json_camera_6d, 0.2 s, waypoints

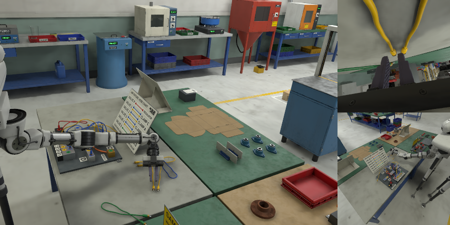R -80 350 1526, 5 89 -45, 99 0 12, 16. Base. Camera 1003, 5 -90 -43
{"arm": {"position": [-0.080, 0.350, 1.526], "rotation": [-0.107, 0.448, 0.888, 0.993, 0.005, 0.118], "gripper": 0.016}, "base": [0.000, 0.000, 0.000]}

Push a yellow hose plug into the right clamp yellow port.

{"arm": {"position": [-0.082, 0.364, 1.520], "rotation": [-0.092, 0.448, 0.889, 0.995, 0.017, 0.094], "gripper": 0.016}, "base": [0.000, 0.000, 0.000]}
